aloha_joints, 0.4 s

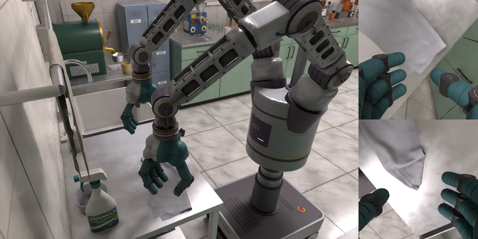R joints -25 47 -30 90 1 48 33, 742 -153 1034, 0 -1 -100, 87 -50 0, 106, tips 0 -74 232, 37 58 235, 0 59 235, -37 56 234. L joints 1 49 1 83 -27 52 -37, 783 213 989, 0 0 -100, -58 81 1, 49, tips 0 40 232, 37 -38 234, 0 -37 234, -37 -38 234. Torso joints 176. Camera 1034 856 1695, -36 -78 -52, -91 42 0
[0.021, 0.847, 0.020, 1.443, -0.476, 0.906, -0.647, 0.24, 0.000, 0.040, 0.232, 0.037, -0.038, 0.234, 0.000, -0.037, 0.234, -0.037, -0.038, 0.234, -0.444, 0.821, -0.525, 1.575, 0.023, 0.838, 0.568, 0.52, 0.000, -0.074, 0.232, 0.037, 0.058, 0.235, 0.000, 0.059, 0.235, -0.037, 0.056, 0.234, 0.176]

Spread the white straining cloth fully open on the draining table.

[0.057, 0.892, 0.088, 1.386, -0.529, 0.931, -0.902, 0.25, 0.000, 0.041, 0.232, 0.037, -0.038, 0.234, 0.000, -0.037, 0.234, -0.037, -0.038, 0.234, -0.399, 0.805, -0.456, 1.573, -0.044, 0.839, 0.352, 0.35, 0.000, -0.056, 0.232, 0.037, 0.039, 0.235, 0.000, 0.040, 0.235, -0.037, 0.037, 0.235, 0.176]
